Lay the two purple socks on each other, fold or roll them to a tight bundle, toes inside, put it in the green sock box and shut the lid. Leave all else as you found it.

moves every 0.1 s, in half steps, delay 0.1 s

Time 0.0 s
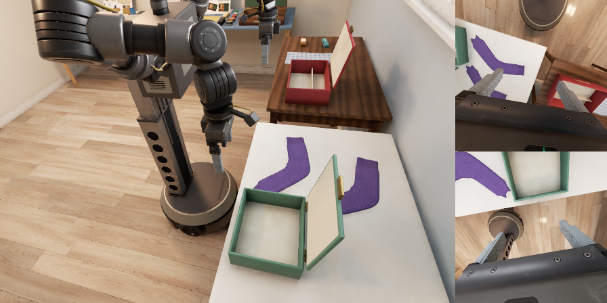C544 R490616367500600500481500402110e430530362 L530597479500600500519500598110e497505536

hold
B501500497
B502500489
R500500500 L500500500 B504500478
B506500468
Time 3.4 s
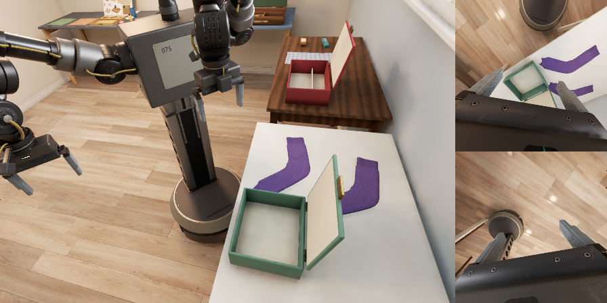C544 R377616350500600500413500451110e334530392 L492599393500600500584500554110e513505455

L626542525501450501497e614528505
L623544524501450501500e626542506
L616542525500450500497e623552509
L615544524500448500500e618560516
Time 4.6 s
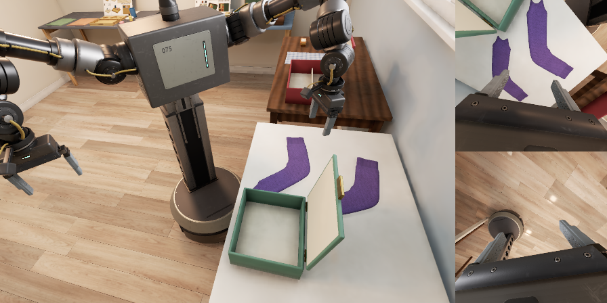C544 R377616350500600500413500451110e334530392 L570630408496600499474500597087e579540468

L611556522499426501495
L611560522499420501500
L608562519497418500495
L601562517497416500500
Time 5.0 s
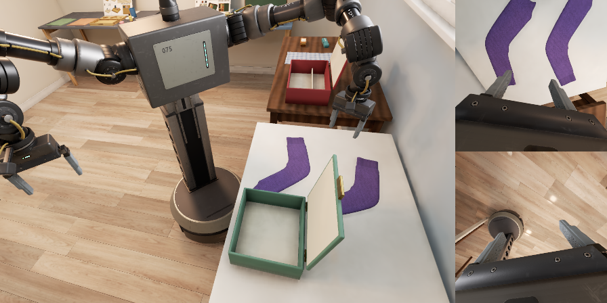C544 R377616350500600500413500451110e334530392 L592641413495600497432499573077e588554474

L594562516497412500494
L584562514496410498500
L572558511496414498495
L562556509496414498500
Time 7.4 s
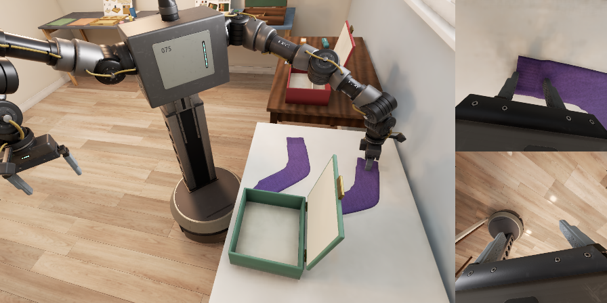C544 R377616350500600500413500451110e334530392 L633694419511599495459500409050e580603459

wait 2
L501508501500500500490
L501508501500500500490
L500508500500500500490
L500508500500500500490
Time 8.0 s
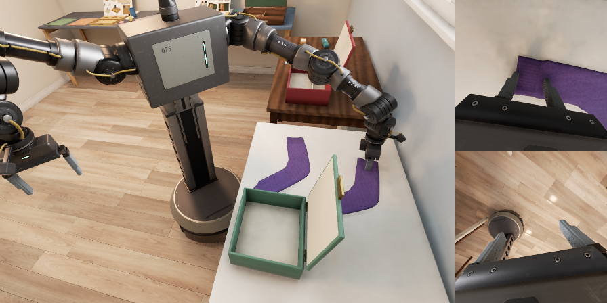C544 R377616350500600500413500451110e334530392 L633694419511599495459500409046e580603459

L500508500500500500490
L500508500500500500490
L499508501500500500490
L499508501501500501490
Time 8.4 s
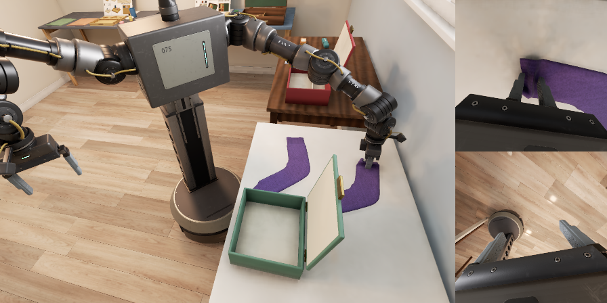C544 R377616350500600500413500451110e334530392 L633694419511599495459500409027e580603459

L500508503500500503490
L500508500500500500492
L501508501500500500495
hold
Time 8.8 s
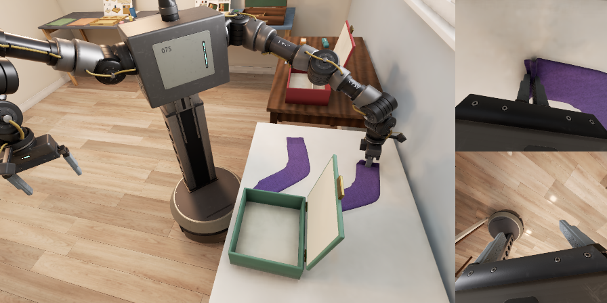C544 R377616350500600500413500451110e334530392 L633694419511599495459500409008e580603459

hold
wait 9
L500508503
hold
hold
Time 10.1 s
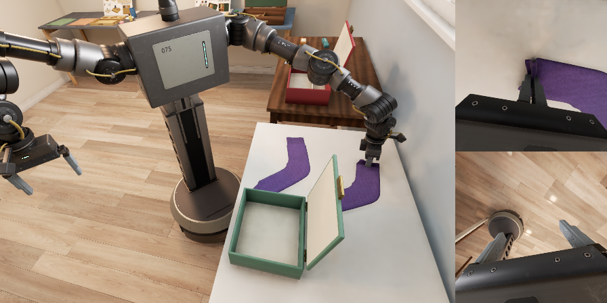C544 R377616350500600500413500451110e334530392 L633694419511599495459500409004e580603459

hold
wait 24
L492500509501496501500
L475476520503492503500
L460454527501490504500
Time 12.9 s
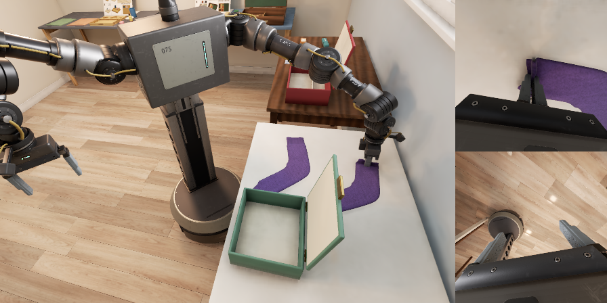C544 R377616350500600500413500451110e334530392 L631694420510599496461500408004e582602460

L445444538501490504500
L429452550501490504500
L419462553501490504500
L416476556501490504500
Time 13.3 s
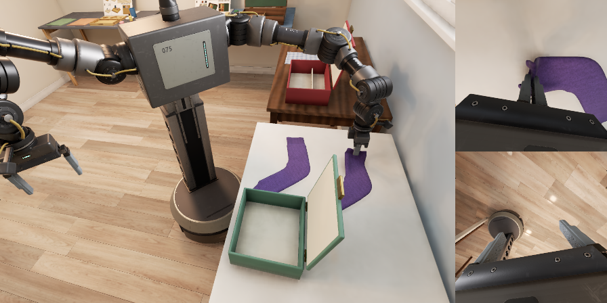C544 R377616351500600500413500451110e334530392 L621685427509600497467500406004e594592481

L416484556501492504500
L414490557501492504500e513492563
L414496557501492504500e510490553
L413500559501492504500e506496543
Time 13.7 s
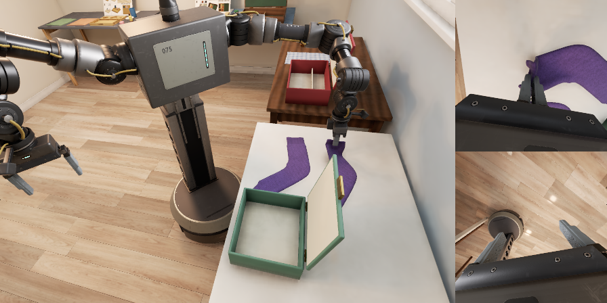C544 R377616350500600500413500451110e334530392 L600681441507600498474500403004e598590496

L413506559502492506500e505492536
L413512559502492506500e504492529
L416520559501490504500e503500524
L419526556500490506500
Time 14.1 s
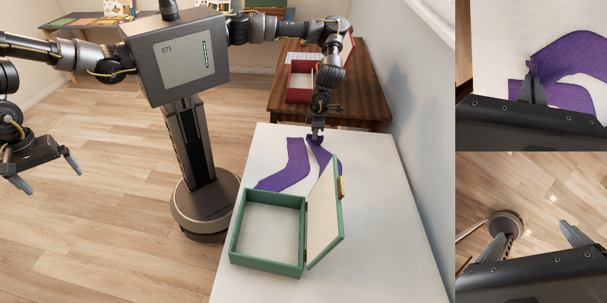C544 R377616350500600500413500451110e334530392 L582683453504600499480500402004e599589504

L425540551501488507500
L434552546502488506536
L456540529501492504500
L482516510
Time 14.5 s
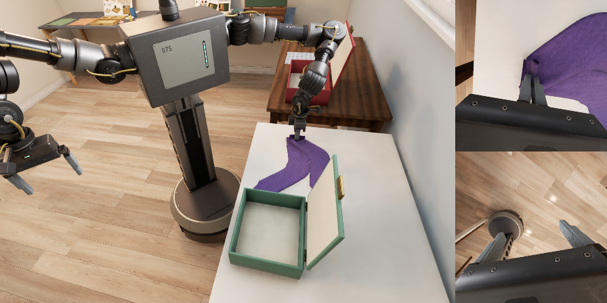C544 R377616350500600500413500451110e334530392 L566692464501600500489501401004e599595507

hold
hold
hold
L501498499
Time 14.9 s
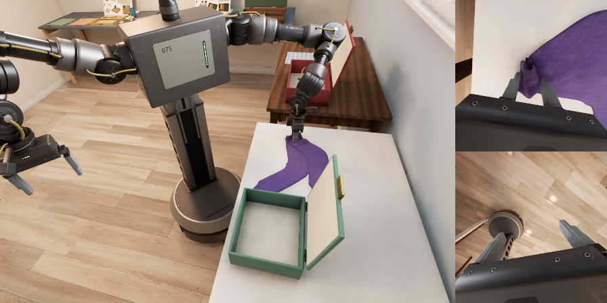C544 R377616350500600500413500451110e334530392 L565693464500600500489500401040e599596507

L504468480
L508432455500502500500
L510426427500506500500e499446439
L513442406500508500500e495446422
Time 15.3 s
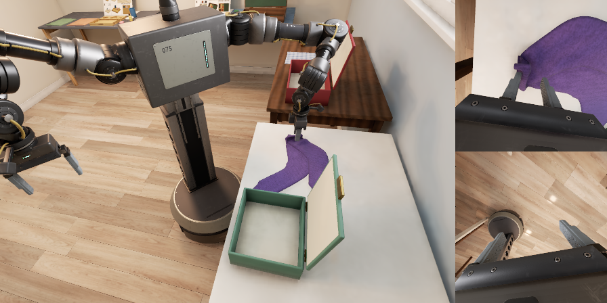C544 R377616351500600500413500451110e334530392 L567683458500600500488500401040e599592504

L518460396501508499500e487446410
L518470393500508500500e481460410
L518476391500508500500e477478414
L519482389500508500500e471486413
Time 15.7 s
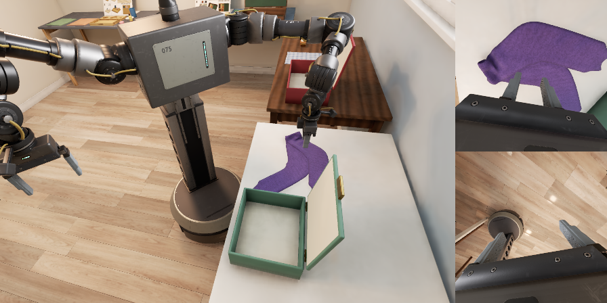C544 R377616350500600500413500451110e334530392 L570676438500600500483500401040e596581486

L518488391500506500500
L517492389500506500500
L517498386499508499500
L518502388499508499500
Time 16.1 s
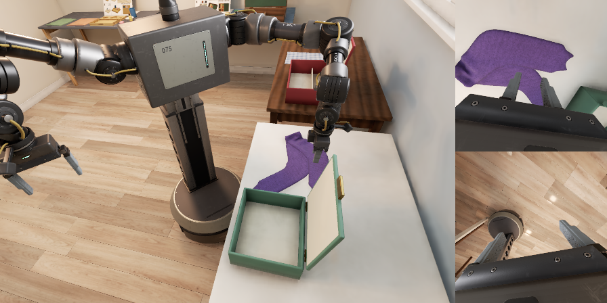C544 R377616350500600500413500451110e334530392 L574673413499600501478501403040e588580467

L519514392499508499500
L517528399499510499500
L511524434499508499500
L504510475499504499500
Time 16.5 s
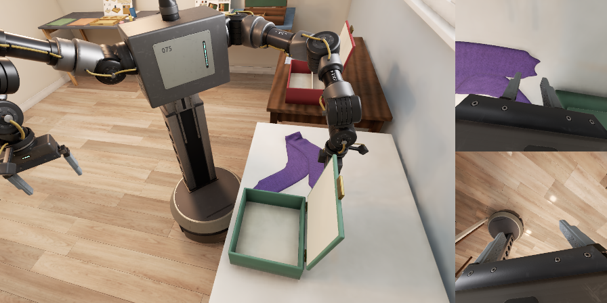C544 R377616350500600500413500451110e334530392 L577676387499600501470500405040e572583445

L503502497
hold
hold
L499522514500496500500
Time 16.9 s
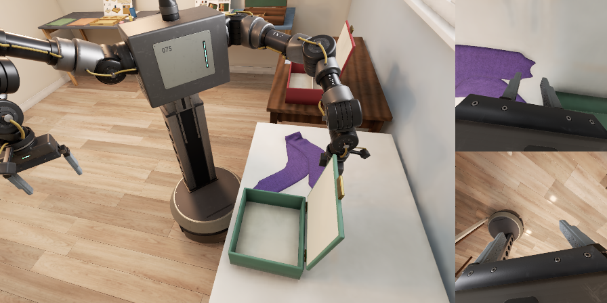C544 R377616351500600500413500451110e334530392 L578677386500600500469500405040e569585442

L498542528500492500500
L499552533500492500500
L500552527499492499500
L500554521499494499500
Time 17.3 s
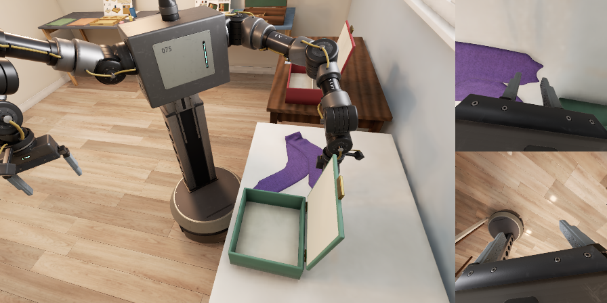C544 R377616350500600500413500451110e334530392 L578685391500600500474500403040e572589446

L501552513
L498538507500498500500
L499522501
hold
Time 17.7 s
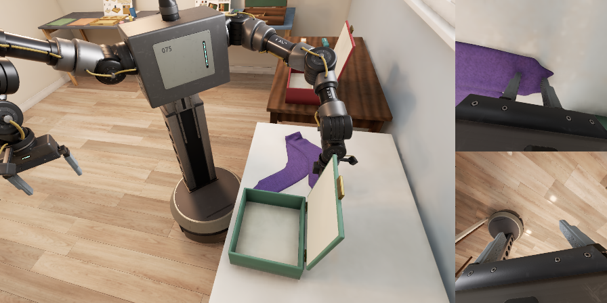C544 R377616350500600500413500451110e334530392 L578695394501600500477500403040e573596448

hold
L501508501500500500490
L501508501500500500490
L500506500499500501490
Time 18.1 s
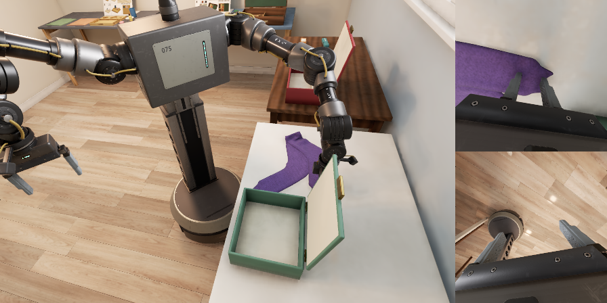C544 R377616350500600500413500451110e334530392 L578695394501600500477500403031e572596447

L500508500499502501490
L500508500501502501490
L499508501501500501490
L500508500500500500490
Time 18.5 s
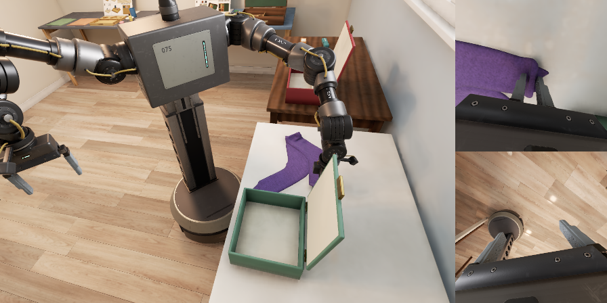C544 R377616351500600500413500451110e334530392 L578695394500600500476500403021e572596447

L500508500500500500494
L500508500500500500494
hold
hold
hold
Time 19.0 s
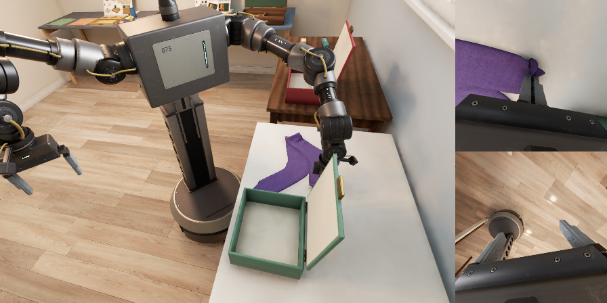C544 R377616351500600500413500451110e334530392 L578695394501600500477500403004e572596447

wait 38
L490492504500508500500e507484505
L471464504500522500500e514462506
L453446501500532500500e512450508
L439446503500534500500
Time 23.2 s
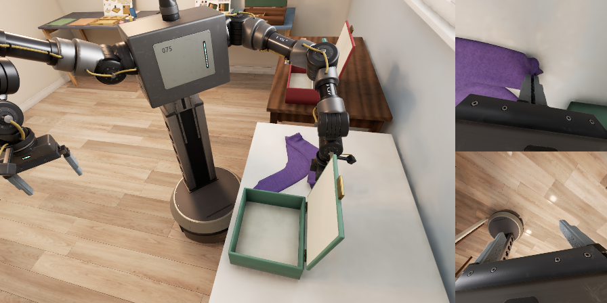C544 R377616350500600500413500451110e334530392 L574690394501600500466500406004e574592448

L430460506501532501500
L425470503501530501500
L422482502501530501500
L419492502500530500500
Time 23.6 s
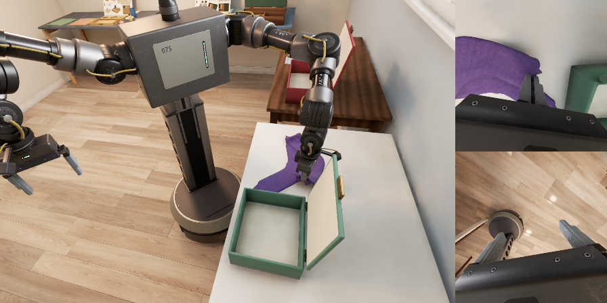C544 R377616350500600500413500451110e334530392 L558682395501600500445500417004e574585447

L420500504500528500500
L420506504500528500500
L420516504501530501500
L423528504501532501500
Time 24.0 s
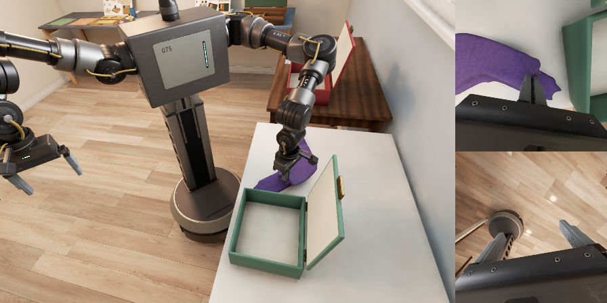C544 R377616350500600500413500451110e334530392 L540682396501600500428500431004e569584442

L432540504501534501500
L443554502499536501500
L460548500499528501536
L483522502500514500500
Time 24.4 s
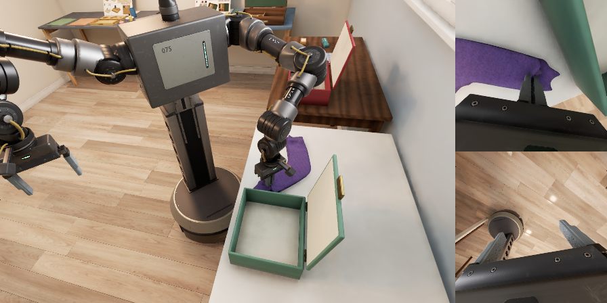C544 R377616350500600500413500451110e334530392 L526692397500600500412500452004e561590437

hold
hold
hold
hold
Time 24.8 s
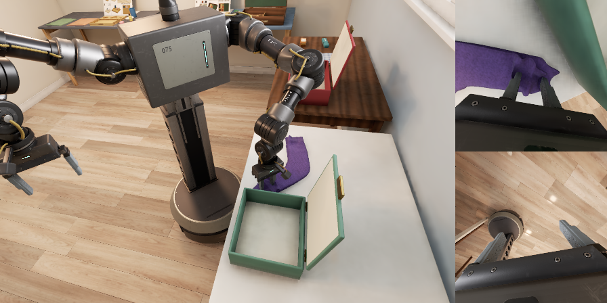C544 R377616350500600500413500451110e334530392 L525693397500600500411500455040e559592436

L499488499500500500507
L497466497e503468500
L495456497500500500530
L488462495
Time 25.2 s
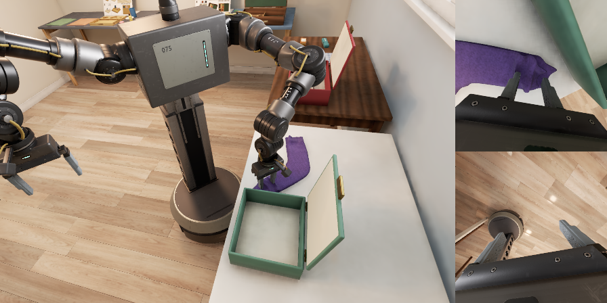C544 R377616350500600500413500451110e334530392 L525688396500600500411500455051e560589435

L488478495
L495490497
hold
hold
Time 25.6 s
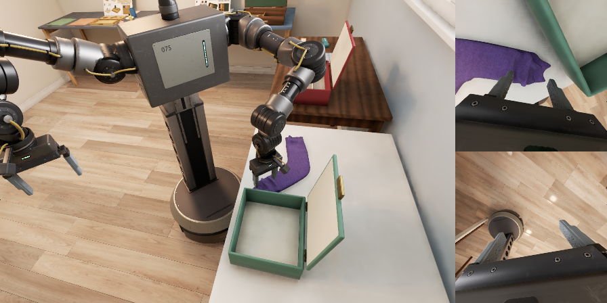C544 R377616350500600500413500451110e334530392 L523684395500600500411500455070e559585434

L499518499
L496536498500498500500
L496544498
L497542497
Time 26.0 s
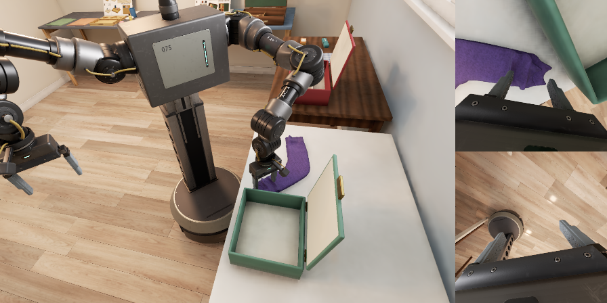C544 R377616350500600500413500451110e334529392 L522689395500600500411500454070e558588434

L501530499
L500516500497500500460
L500508500497500500460
L500506500500500500460
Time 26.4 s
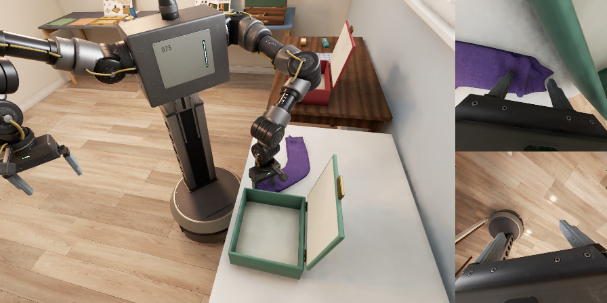C544 R377616350500600500413500451110e334529392 L522694395501600499411500454070e556593434

L500506500
L497506500500500503460
L497506500500500503490
L497506500500500503490
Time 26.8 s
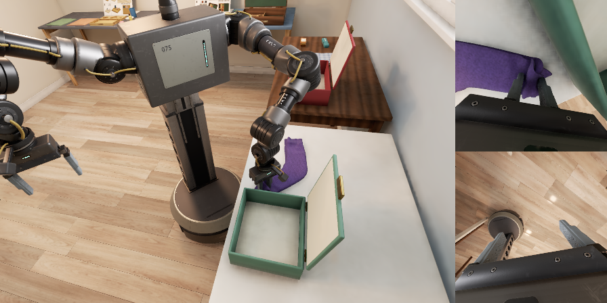C544 R377616350500600500413500451110e334529392 L523694395501600500411501454030e556593433

L496506501500500503490
L497506500499500501492
L500506500499502501490
L499506501500502503495
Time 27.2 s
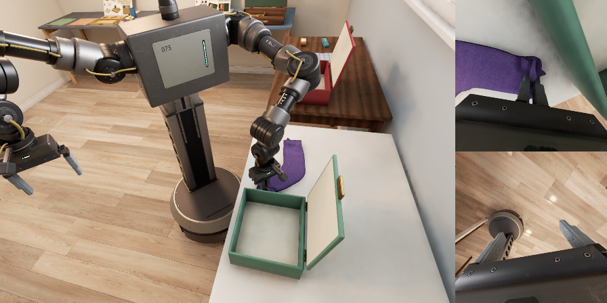C544 R377616350500600500413500451110e334530392 L522694395501600500411501454007e556593433

hold
L500506500500500500495
hold
L500502500500500503500
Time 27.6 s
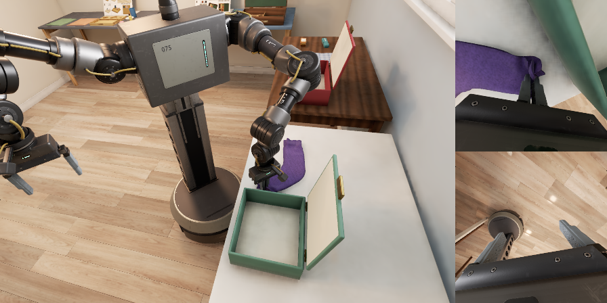C544 R377616350500600500413500451110e334529392 L522694395501600500411501455005e556593434

L505482503494500511500
L512458508488500519500
L523446514487500522500
L530448522487500522500
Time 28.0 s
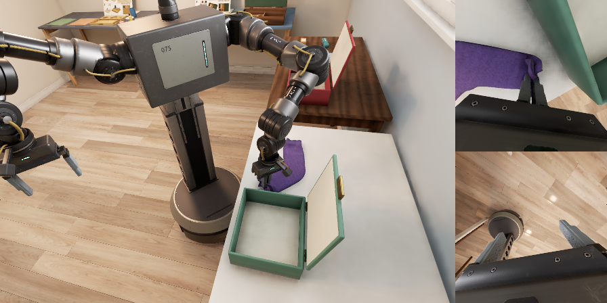C544 R377616350500600500413500451110e334530392 L524688396492599494411490455005e563591438

L535458525487500522500
L541468525487500522500
L545478527487500522500
L549488531487500522500
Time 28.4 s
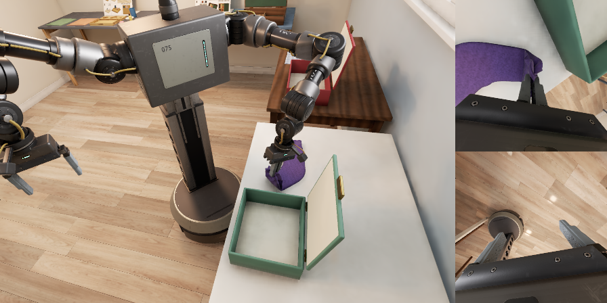C544 R377616350500600500413500451110e334530392 L532680401476596485414472457005e580587454

L550500533487500522500e550510587
L546508531486500520500
L544518528486500520500
L540530524487500522500
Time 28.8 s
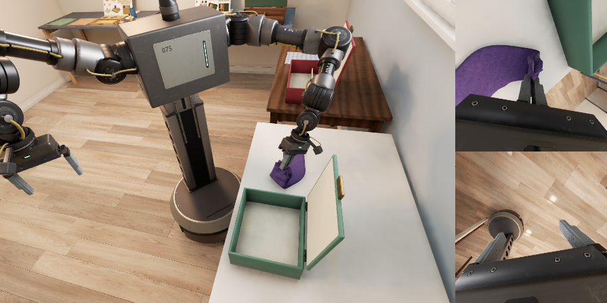C544 R377616350500600500413500451110e334530392 L542680407463590477419457460005e591589473

L533544519491500516500
L523548514494500511520
L512528508
L505498503500498500524
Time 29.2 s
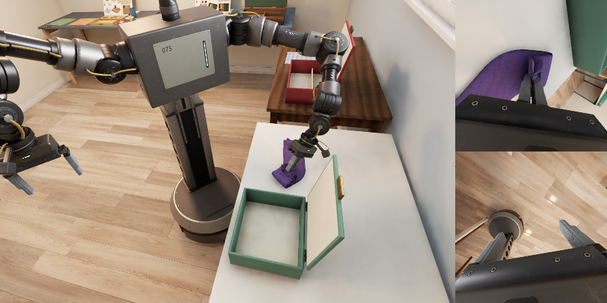C544 R377616350500600500413500451110e334530392 L549688411452583471425444464005e594597484

L508460506503498492500
L509438508511500482511
L484450488523500466500
L455476468533500450510e444440352
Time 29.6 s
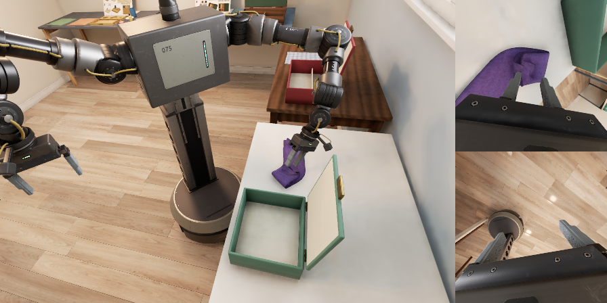C544 R377616351500600500413500451110e334530392 L551681413460588475421453460040e595592485

L443498457536500441500e404448313
L447508459536500444500
L467506475522500464500
hold
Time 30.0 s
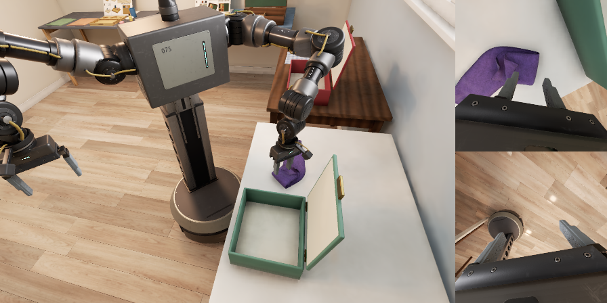C544 R377616350500600500413500451110e334530392 L540680405494600497411493454050e577582451

hold
L504500504
hold
hold
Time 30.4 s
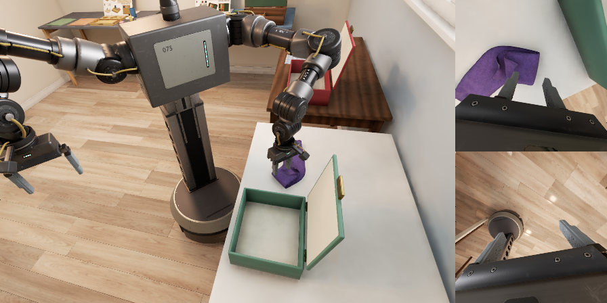C544 R378616351500600500413500451110e334530392 L540680405500600499411499454050e573581446

L495498497
L495498497
hold
hold
